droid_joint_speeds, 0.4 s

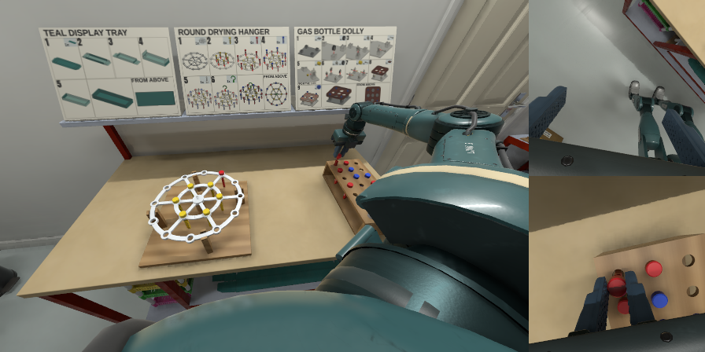R joints 84 83 -100 59 96 -65 7, 404 -695 968, 18 -11 -98, -51 -86 0, 20. L joints -23 116 29 103 114 -88 24, 406 398 1162, 0 0 -100, 0 -100 0, 110. Torso joints 472. Base. Head -37 42. Camera 96 -51 1407, 59 -45 -67, -61 -79 0

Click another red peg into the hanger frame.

[0.28, 0.12, 0.26, 0.35, -0.31, -0.48, 0.26, 1.00, 0.00, 0.00, 0.00, 0.00, 0.00, 0.00, 0.00, 0.00, 0.000, 0.000, 0.000, 0.000, 0.00, 0.00]
